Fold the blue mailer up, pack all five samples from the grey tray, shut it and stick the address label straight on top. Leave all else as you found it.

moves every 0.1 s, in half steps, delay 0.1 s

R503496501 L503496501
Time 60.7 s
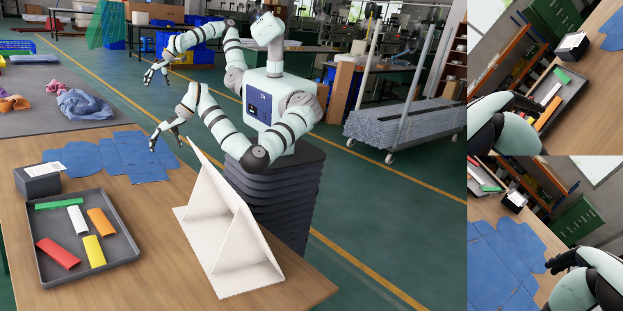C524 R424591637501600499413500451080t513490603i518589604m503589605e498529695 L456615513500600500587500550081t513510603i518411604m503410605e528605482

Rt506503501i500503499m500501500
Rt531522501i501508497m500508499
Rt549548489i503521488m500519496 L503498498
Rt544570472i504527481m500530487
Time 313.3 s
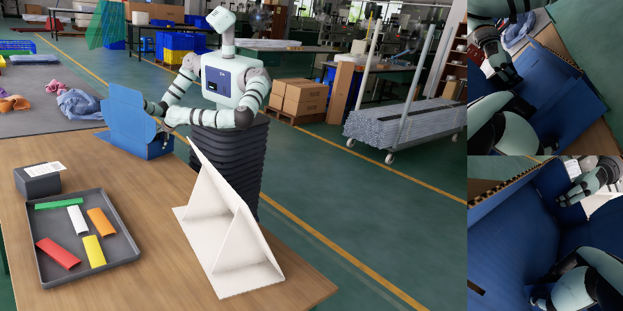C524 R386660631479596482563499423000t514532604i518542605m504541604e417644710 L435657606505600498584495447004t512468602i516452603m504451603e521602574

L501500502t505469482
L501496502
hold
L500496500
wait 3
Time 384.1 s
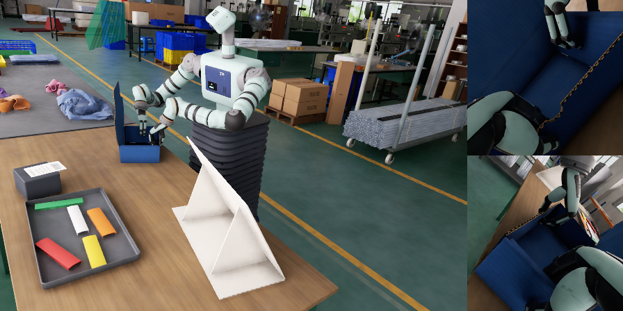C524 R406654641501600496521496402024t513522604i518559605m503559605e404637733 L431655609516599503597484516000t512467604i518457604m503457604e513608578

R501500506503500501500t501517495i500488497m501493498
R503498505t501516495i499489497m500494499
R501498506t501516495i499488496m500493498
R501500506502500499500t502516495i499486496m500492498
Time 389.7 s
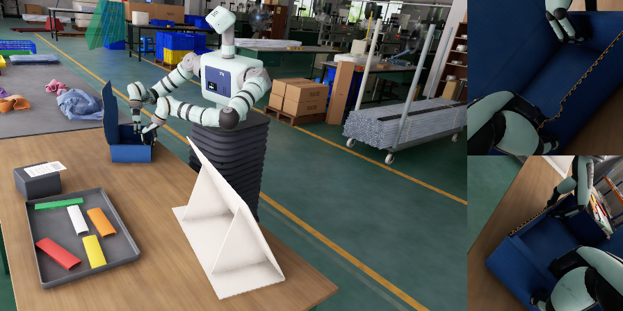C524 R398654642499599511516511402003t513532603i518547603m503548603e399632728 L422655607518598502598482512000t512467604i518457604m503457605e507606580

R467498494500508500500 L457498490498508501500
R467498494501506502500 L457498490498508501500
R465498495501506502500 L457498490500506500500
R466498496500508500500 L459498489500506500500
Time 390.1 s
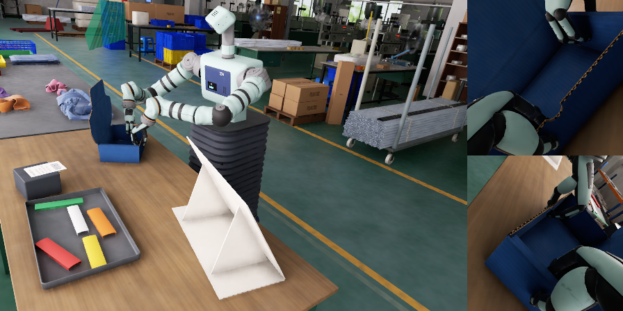C524 R390654640499599512510512401003t513532603i518547603m503548603e397630727 L412655604518598501598482505000t512467604i518457604m503457605e499606584

R468496495500508500500 L462498489498506501500
R472496495501506502500 L467498491499506503500
R479498496501504502500t504531482i498481490m501491496 L473498492
R486498499500504500500 L480498493498504501500
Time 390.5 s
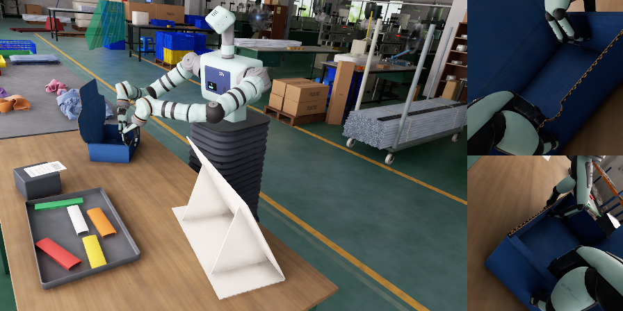C524 R383654639500599512505512401003t513532603i518547603m503548603e396628725 L403655602517598501598483501000t512467604i518457604m503457604e492604589

R490498499 L485496494
R496498500
L502498499500500500500
Lt505463476i498518491m502516490
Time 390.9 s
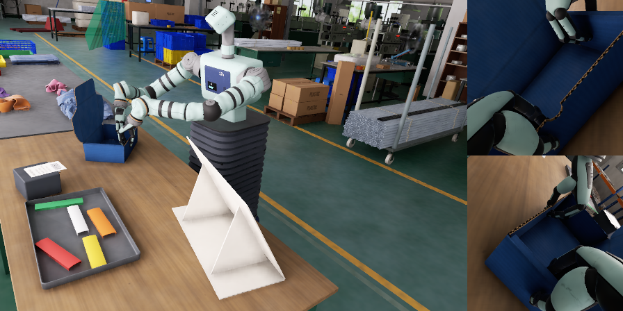C524 R380654638500599511504511401003t513532603i519547603m504548603e395628724 L400655601517599500599483499000t512467604i518457604m503457605e488603592

hold
Rt502524488i498485493m500493497 Lt503471484i498514493m501512493
Rt501509497i499495498m500498499 Lt501489496i500505498m501504498
Rt500499500i501500500m500501500 Lt500501500i500500499m500499500
Rt500499500i501501500 Lt499501500i499499500
Rt500498500i501502500m500502500 Lt499502500i499498500m499498500
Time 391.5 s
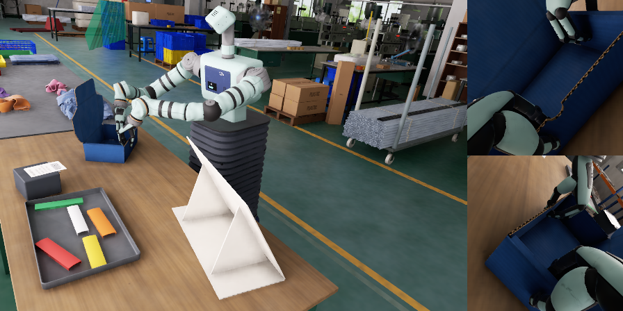C524 R380654638500599511504511401005t513531603i518549604m503549603e396628724 L400655601517599500599483499000t513468604i519456605m504456605e488604592

Ri500502500m500502500 Lt500502500i500498500m499498500
Rt500493500i501506501m500506501 Lt500505500i500494500m499493500
Rt500488500i500514501m500514501 L503496501t500510500i500487500m500487500
Rt500489501m500512501 Lt500512500i499485500m501485500
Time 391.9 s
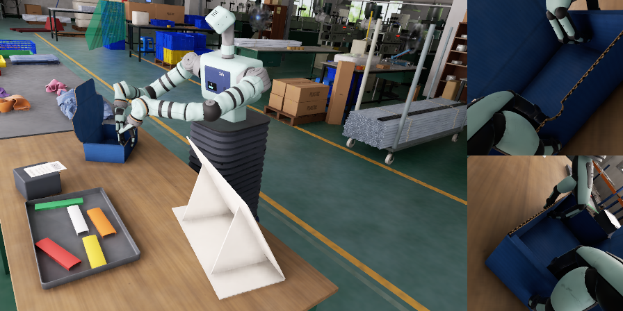C524 R380655638500599512504512401011t513528603i518552604m503552604e395628724 L400655601517598500598483499005t513471604i518453605m503453605e488604592

Rt500492501i499507501m500507501 Li499489500
hold
hold
hold
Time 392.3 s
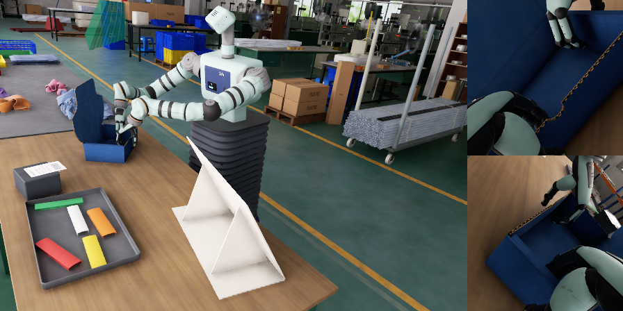C524 R380655639500599512504512401034t513516604i518563605m503563605e395628724 L400655601517598500598483499031t513482604i518439605m504439605e488603592

Lt500501500
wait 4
L504492500
L504482500
L503470501
L504458500
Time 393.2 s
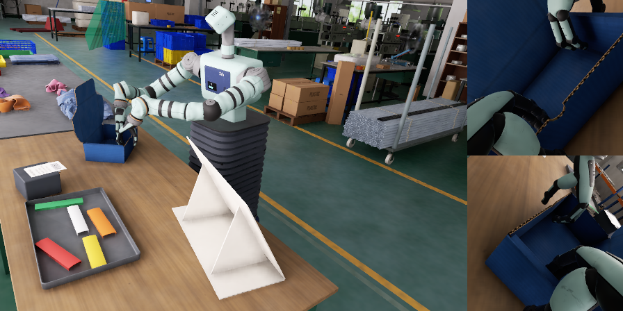C524 R380655638500599512504512401034t513516605i518563606m503563605e395628724 L400654601517598500598483499032t512483604i518439605m504438605e488603592

L506450499500500504500
L512448500500500509500
L519448501501498513500
L519458501500498512500
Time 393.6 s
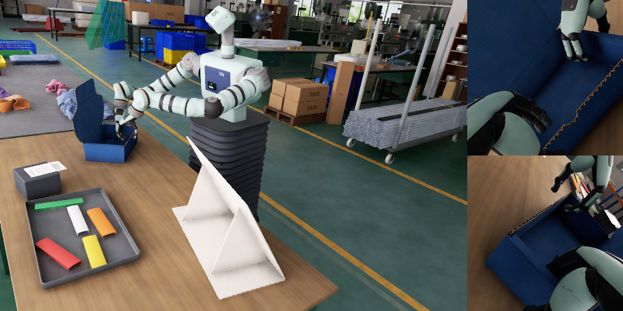C524 R380655639500599512504512401034t513516605i518563606m503563605e396628724 L401644600514599500599486499032t512483604i518439605m504438605e490599588

L513472499500500509500
L509486500
hold
hold
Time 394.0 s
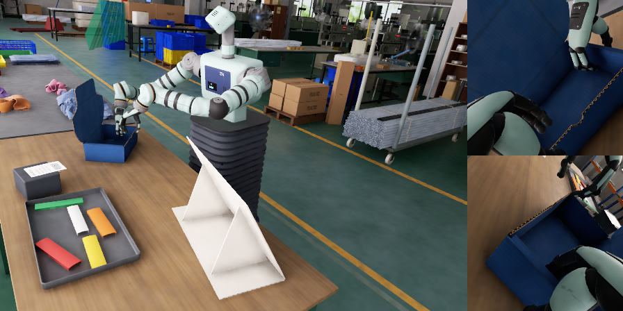C524 R381655638500599512504512401034t513516605i518563606m503563605e396628724 L403638600507600500600493500032t512483604i518439605m504438605e495598584

R503468501t500498500i500502500m500502500e495494491 L517496497500496500500
R505438502498502501500t500492500i500508500m500508500 L535494492500494500500
R513418511497506502500t500491500i500509500m500509500 L548492487501492502500
R522410527494510501500 L553490484499490503500
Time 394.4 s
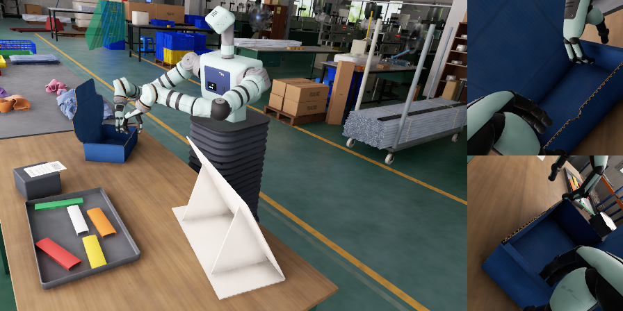C524 R381648639500599511503511401038t513514605i518565606m503565605e394626724 L407638600507600500600493502032t512483604i518439605m504438605e498599582

R536428551488520500500m500503500 L555490483498490501500
R545452571486528499500e506500577 L553492484500490500500
R528470574488532500500e514504577 L554492486501490502500
R506482568493534499500e513498568 L554490486501490502500
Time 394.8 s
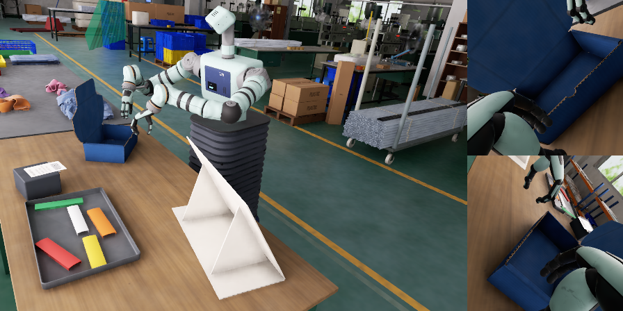C524 R387633649500600502489502401052t513507605i518572606m503572605e391622736 L418636596505600500599495510032t512483604i518439605m504438605e509599576

R485488559497534499500 L552490482500490500500
R469492552500536500500 L553490480500488500500
R464492550502536499500 L554492481500488500500
R465492552502536499500e509486541 L555494483500490500500
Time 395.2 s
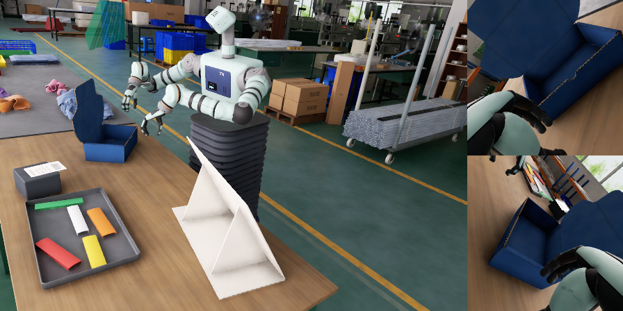C524 R385630662500600498463499407052t513507605i518572606m503572605e394620750 L429635592503600500598497519032t512483604i518439605m504438605e521598572

R466492554500536500500e511490540 L555492483501490502500
R466490554500536500500e510486538 L555488483501490502500
R468490553500536500500e508482535 L554490486500490500500
R468490553501536502500e507480533 L554492486500490500500
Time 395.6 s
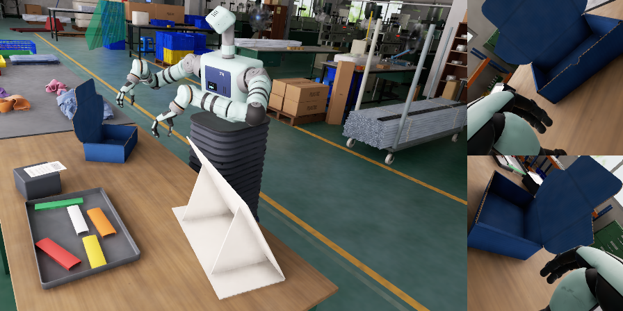C524 R377629673501600498439499421052t513507605i518572606m503572605e396617760 L441633588502600500596498526032t512483604i518439605m504438605e533596570

R467492551503536501500e507482528 L554494486500490500500
R465490552500536500500e507482526 L554494486500490500500
R466490554500536500500e507482526 L553492484498490501500
R467490551503536501500e506482522 L553492484499490503500
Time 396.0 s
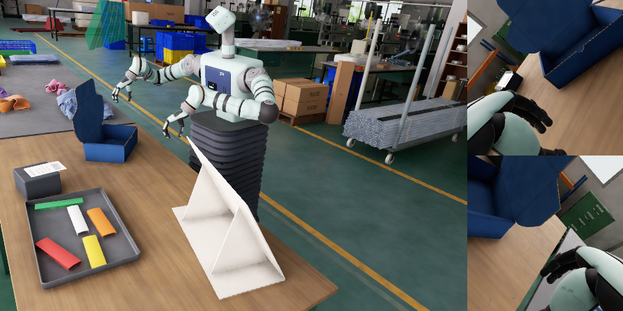C524 R369628685501600498419499441052t513507605i518572606m503572605e398613768 L453632585501600500594499534032t512483604i518439605m504438605e545592569

R474490540501528502500 L543494487501492502500
R484494525501518502500 L529496491500494500500
R493496513502510499500 L516498496
hold
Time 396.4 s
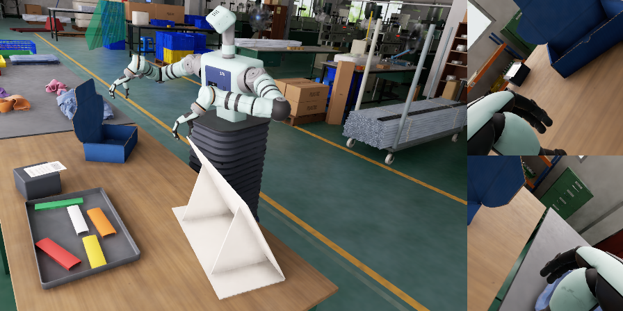C524 R363626693500600498409499459052t513507605i518572606m503572605e400610772 L462631582499600500592501540032t512483604i518439605m504438605e555589570

hold
hold
hold
hold
hold
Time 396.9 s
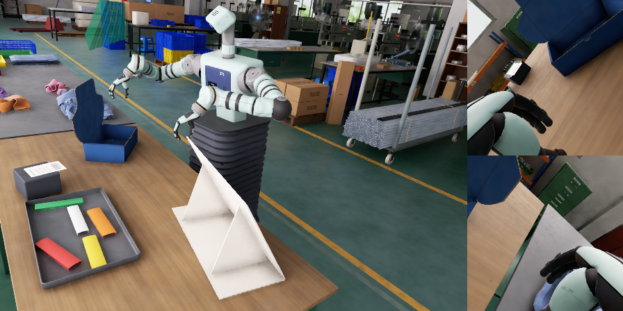C524 R362626694501600499408500461052t513507605i518572606m503572605e400609772 L463631582500600500592500540032t512483604i518439605m504438605e556589571

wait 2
R502496503 B501503501
B503511504
R503496498 B506522509
R507494492501500502500 B509533514
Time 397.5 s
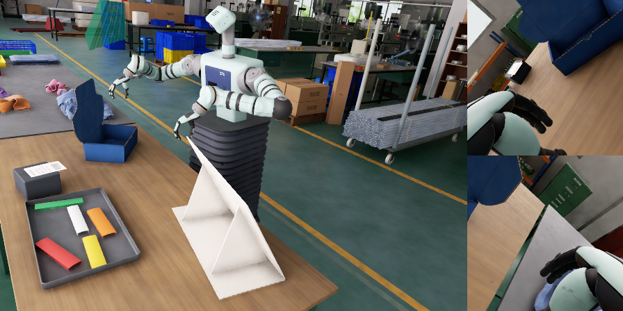C524 R363627692501600498408500460052t513507605i518572606m503572605e400609769 L464631581500600499591500541032t512483604i518439605m504438605e557589569

B511543517
B513551520
B515556523
B516560524
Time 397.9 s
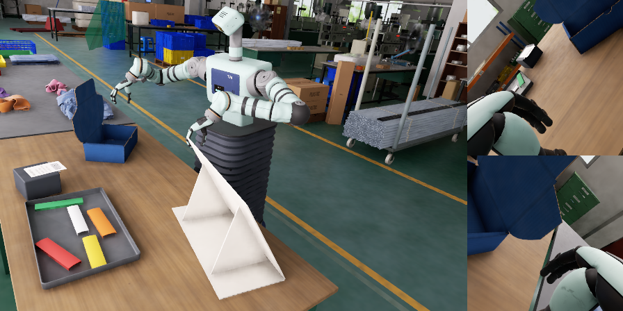C524 R374626668500600499411500455052t513507605i518572606m503572605e406609747 L480631562500600500589500545032t512483604i518439605m504438605e574589556

B516561524
B515559524
B514556523
B513550520
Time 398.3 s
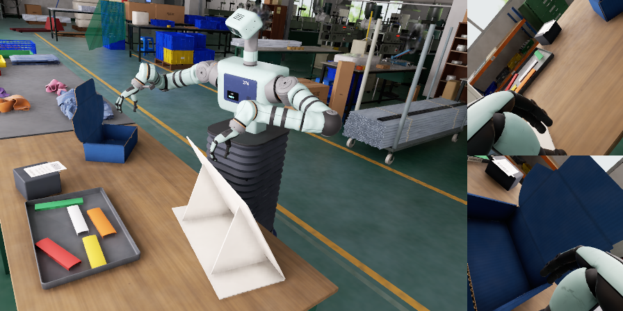C524 R391626634500600499414500449052t513507605i518572606m503572605e418609717 L505632536500600500586500552032t512483604i518439605m504438605e599589537

B511542517
B508533513
B506521508
B503509504
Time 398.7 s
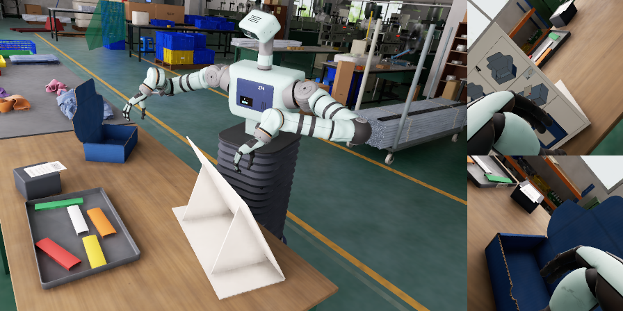C524 R406626611500600499417500444052t513507605i518572606m503572605e427609695 L525632519500600500583500556032t512483604i518439605m504438605e618589526

hold
hold
hold
hold
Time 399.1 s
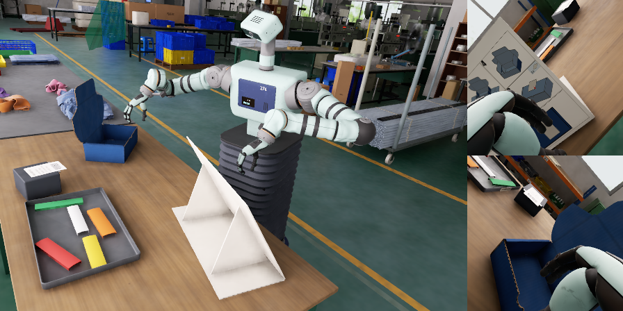C524 R406626609501600498417500444052t513507605i518572606m503572605e429609693 L526631518500600500582500557032t512483604i518439605m504438605e620589524

hold
hold
hold
hold
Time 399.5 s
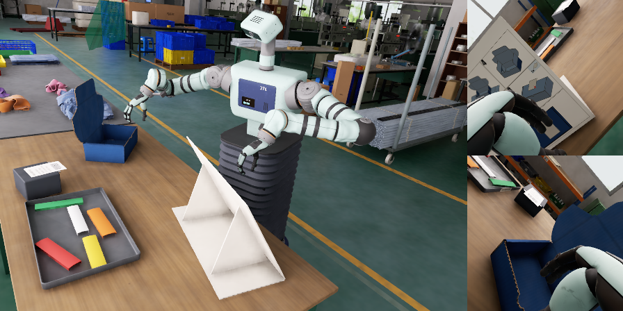C524 R407626608500600499417500444052t513507605i518572606m503572605e428609692 L526631518500600500582500557032t512483604i518439605m504438605e620589524

B502501501
B508504507
B519508516
B530513525
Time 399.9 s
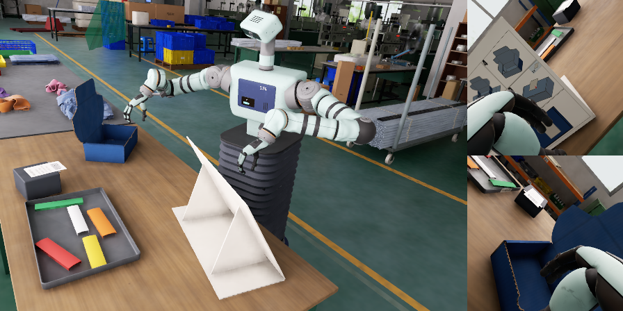C524 R406626607500600498418499443052t513507605i518572606m503572605e428609690 L527631517500600499582501558032t512483604i518439605m504438605e621589523

B539518533
B547522539
B552525543
B555527547
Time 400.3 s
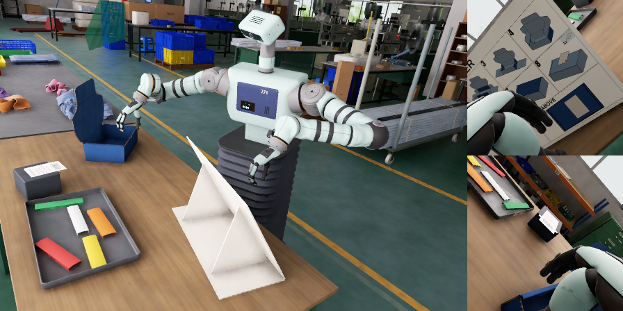C524 R408626574501600499424500435052t513507605i518572606m503572605e421609659 L537631497500600500576500565032t512483604i518439605m504438605e629589513

B556527548
B555526546
B552524543
B546521539
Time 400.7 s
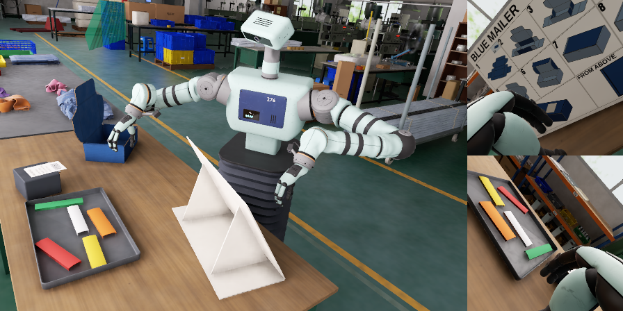C524 R416626527501600499434500425052t513507605i518572606m503572605e417609614 L555632469500600500566500575032t512483604i518439605m504438605e644589499

B538518532
B529514524
B519508516
hold
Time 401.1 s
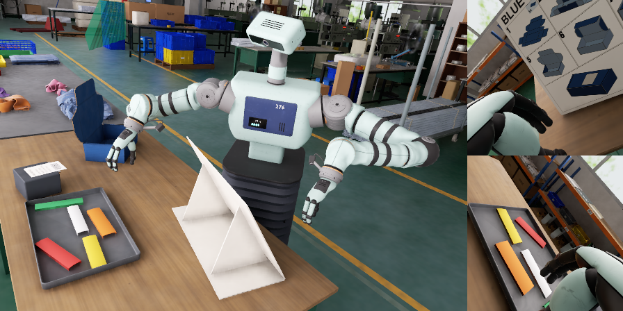C524 R426626495501600499442500419052t513507605i518572606m503572605e418609582 L570632451500600500558500582032t512483604i518439605m504438605e656588490

hold
hold
hold
hold
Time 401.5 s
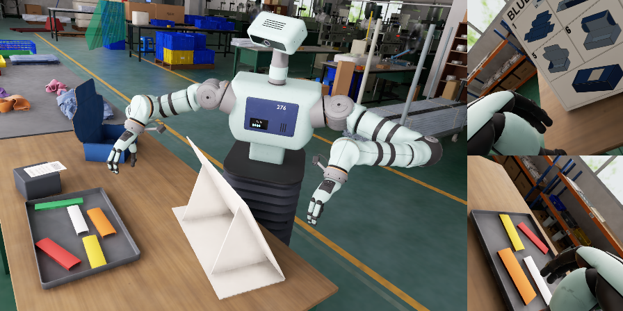C524 R427626493501600499443499418052t513507605i518572606m503572605e418609578 L571631451500600499557501582032t512483604i518439605m504438605e657588489

hold
hold
hold
hold
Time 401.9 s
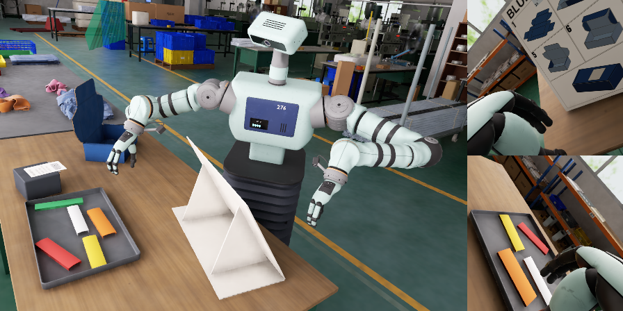C524 R427626492501600499443500418052t513507605i518572606m503572605e418609578 L571632449500600500557500582032t512483604i518439605m504438605e656589489

hold
R492512486500506500500
R481530470500514500500
R476544456500520500500
